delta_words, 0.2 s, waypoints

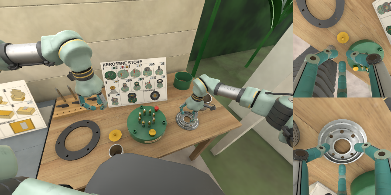R 257 581 414, 0 100 0, -84 0 -54, 60, tips 0 -38 147, 33 19 147, -33 19 147. L -204 378 319, 0 100 -1, -3 1 100, 21, tips 0 19 146, 16 -9 147, -17 -9 147. Base. Camera 638, 0 72 69, 100 0 0

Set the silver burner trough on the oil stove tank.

R right 1 down 9 open 1t500500500i500500500m500500500 L right 0 tipaway 0 close 1t500500500i500500500m500500500 B500500500
